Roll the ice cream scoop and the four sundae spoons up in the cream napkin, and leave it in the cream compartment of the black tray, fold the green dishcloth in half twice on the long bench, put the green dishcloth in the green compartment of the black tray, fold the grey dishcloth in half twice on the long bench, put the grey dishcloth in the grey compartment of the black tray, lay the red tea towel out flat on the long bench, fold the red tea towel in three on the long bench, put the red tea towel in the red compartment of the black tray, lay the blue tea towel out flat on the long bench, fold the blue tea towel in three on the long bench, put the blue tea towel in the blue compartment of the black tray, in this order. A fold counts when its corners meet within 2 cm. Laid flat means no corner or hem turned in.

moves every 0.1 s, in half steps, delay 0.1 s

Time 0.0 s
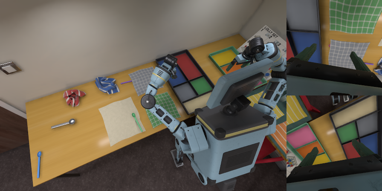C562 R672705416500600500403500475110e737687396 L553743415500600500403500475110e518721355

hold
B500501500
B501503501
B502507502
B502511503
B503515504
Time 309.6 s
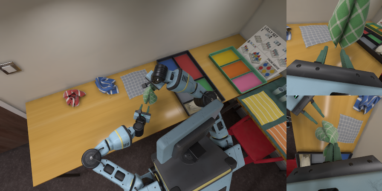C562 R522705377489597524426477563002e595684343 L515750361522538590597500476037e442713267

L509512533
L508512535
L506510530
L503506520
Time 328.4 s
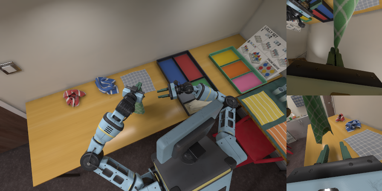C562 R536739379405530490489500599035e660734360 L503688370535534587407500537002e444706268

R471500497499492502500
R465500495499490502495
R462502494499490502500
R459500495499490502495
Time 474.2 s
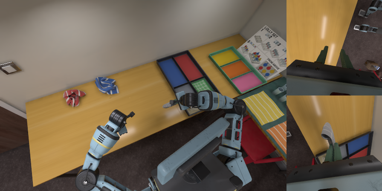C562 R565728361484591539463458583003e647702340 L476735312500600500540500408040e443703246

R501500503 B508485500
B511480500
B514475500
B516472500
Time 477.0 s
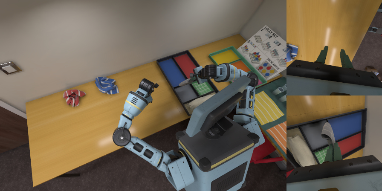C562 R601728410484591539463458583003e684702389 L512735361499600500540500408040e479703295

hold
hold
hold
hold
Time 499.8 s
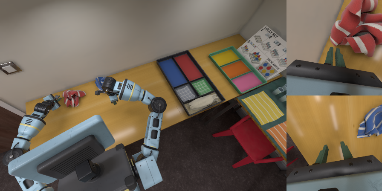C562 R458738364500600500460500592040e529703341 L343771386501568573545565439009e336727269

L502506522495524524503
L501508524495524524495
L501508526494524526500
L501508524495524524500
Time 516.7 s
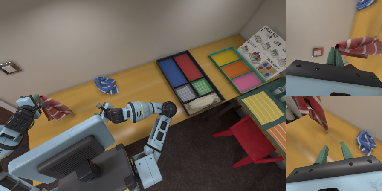C562 R432728342427557538530477593040e545712338 L367679341477550584513587452002e332691248

R466488483489502534500 L530442477522510504500
R470490484489502534500 L528440477519510505500
R475492486492500527500 L524452482516508504500e502498501
R483494489495500519500 L518466488512506502500e502508511
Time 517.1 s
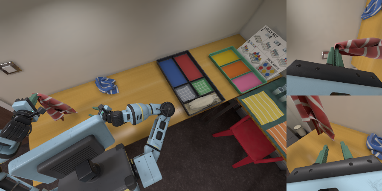C562 R425726338416541535535494593040e544719340 L373666336483536592507593465002e332690247

R489498496 L510484495e502508511
R496500499499500504500
L500500500502500501500
hold
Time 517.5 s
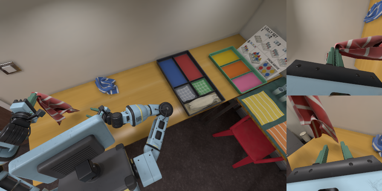C562 R422725337412534534536500593040e543722341 L376662334485531594505595469002e332691249

hold
hold
hold
hold
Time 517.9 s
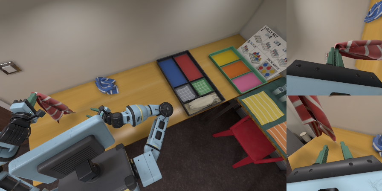C562 R422725336412534533536500593040e543722341 L376662334485530594505595470002e332691249

hold
hold
hold
hold
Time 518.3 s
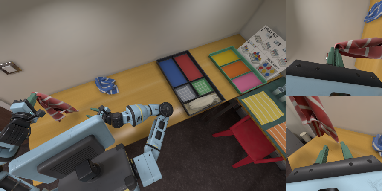C562 R423725336412534533536500593040e543722341 L376662334485531594505595470002e332691249

hold
hold
hold
hold
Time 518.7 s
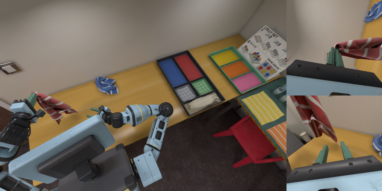C562 R423725336412534533536500593040e543722341 L376662334485530594505595470002e332691249

hold
hold
hold
hold
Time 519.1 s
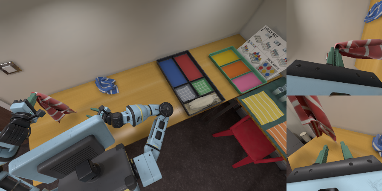C562 R423725337412534533536500593040e543722341 L376662334485530594505595470002e332691249

hold
hold
hold
hold
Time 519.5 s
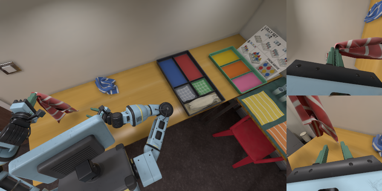C562 R423725336412534533536500593040e543722341 L376662334485530594505595470002e332691249

hold
hold
hold
hold
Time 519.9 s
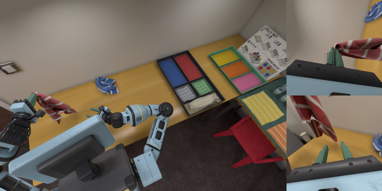C562 R423725336412534533536500593040e543722341 L376662334485530594505595470002e332691249

hold
hold
hold
hold
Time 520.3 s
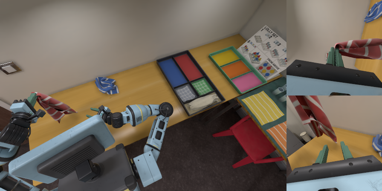C562 R423725336412534533536500593040e543722341 L376662334485530594505595470002e332691249

hold
hold
hold
hold
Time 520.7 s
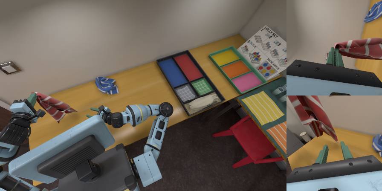C562 R423725336412534533536500593040e543722341 L376662334485530594505595470002e332691249

hold
hold
hold
hold
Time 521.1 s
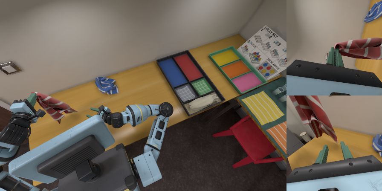C562 R423725336412534533536500593040e543722341 L376662334485530594505595470002e332691249

hold
hold
hold
hold
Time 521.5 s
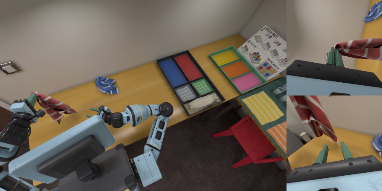C562 R423725336412534533536500593040e543722341 L376662334485530594505595470002e332691249

hold
hold
hold
hold
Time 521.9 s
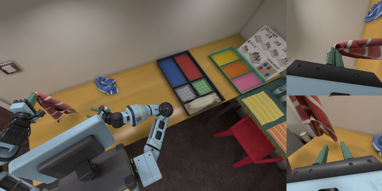C562 R423725336412534533536500593040e543722341 L376662334485530594505595470002e332691249

hold
hold
hold
hold
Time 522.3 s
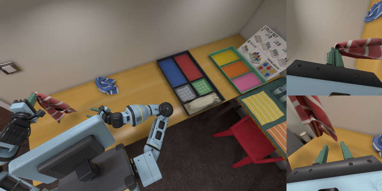C562 R423725336412534533536500593040e543722341 L376662334485530594505595470002e332691249

hold
hold
hold
hold
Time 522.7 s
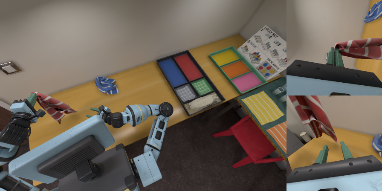C562 R423725336412534533536500593040e543722341 L376662334485530594505595470002e332691249

hold
hold
hold
hold
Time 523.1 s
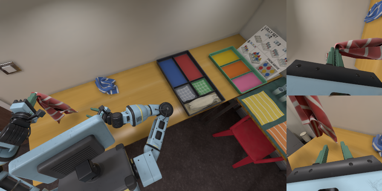C562 R423725336412534533536500593040e543722341 L376662334485530594505595470002e332691249

hold
hold
hold
hold
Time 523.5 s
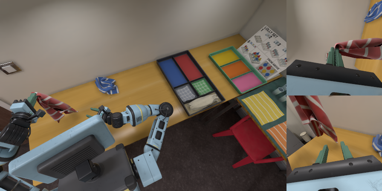C562 R423725336412534533536500593040e543722341 L376662334485531594505595470002e332691249

hold
hold
hold
hold
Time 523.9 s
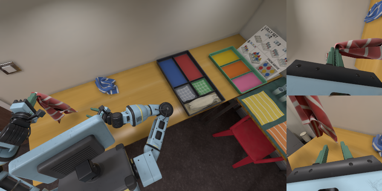C562 R423725336412534533536500593040e543722341 L376662334485530594505595470002e332691249

hold
hold
hold
R496496499499494502503
R494490500500486504496e511494494
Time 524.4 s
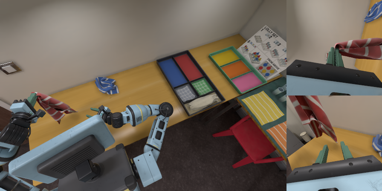C562 R423725336412534533536500593040e543722341 L376662334485530594505595470002e332691249

R491486501502480505500
R487482501502474507495
R485482501499470508500
R485478501501470509500
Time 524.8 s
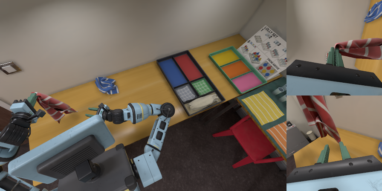C562 R420722336407530521522501598033e545722339 L376662334485530594505595470002e332691249

R486478499501470509500
R486478499501470509495 L500498500
R484478502501470509500
R484480502501470509500
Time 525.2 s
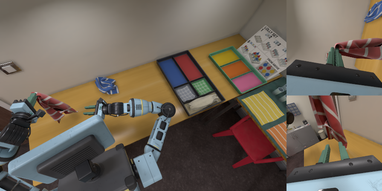C562 R417718336403524499499501600028e546720339 L376662334485530594505595470002e332691249

R483482500501470509500
R480482496501470509500
R471480491500472506500
R463478486500472506503
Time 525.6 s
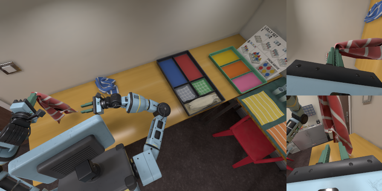C562 R413713337404518478477500597028e538729342 L376662334485531594505595470002e332691249

R457478483499472504500
R457482483499474504495
R467486485499480504500
R476492489499486502500
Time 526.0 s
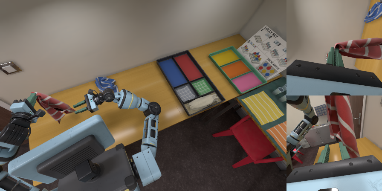C562 R405709333410515458458500591028e523734345 L376662334485531594505595470002e332691249

R489496496500492500500
R496498499
hold
hold
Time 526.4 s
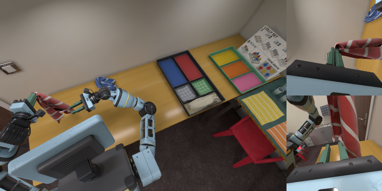C562 R401708332414514452451500587026e517734346 L376662334485530594505595470002e332691249

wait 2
R495502496500500500503
R488502493500498500496
R480504490e482496502
R476504489500496500491e480496501
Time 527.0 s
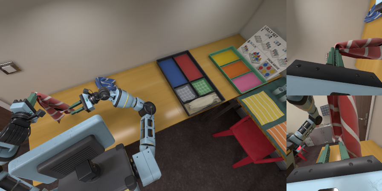C562 R400708331414514451451500587029e515734346 L376662334485531594505595470002e332691249

R477504487e478498500
R478500485e478498500
R477502487500498500500e478496500
R475504486
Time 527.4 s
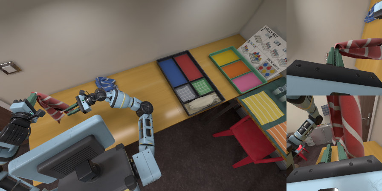C562 R395709328415514450449500586020e511734346 L376662334485531594505595470002e332691249

R475504486
R475504486
R477502487
R478502485
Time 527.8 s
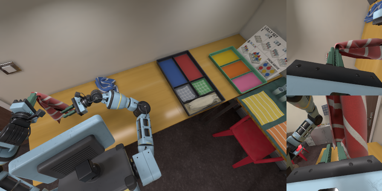C562 R390709325415514449448500586020e506733346 L376662334485531594505595470002e332691249

R482504486
R486504492
R493502497
hold
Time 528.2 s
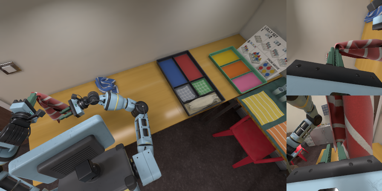C562 R386710323415514449448500586020e503733345 L376662334485530594505595470002e332691249

R500500500
hold
hold
hold
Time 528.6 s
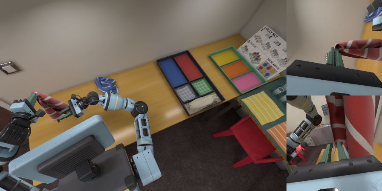C562 R385710323415514449448500586020e503733345 L376662334485530594505595470002e332691249

hold
hold
hold
hold
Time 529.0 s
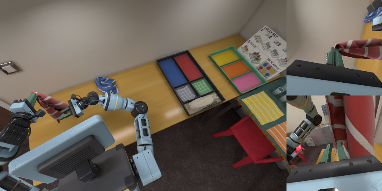C562 R385710323415514449448500586020e503733345 L376662334485531594505595470002e332691249

hold
hold
hold
hold
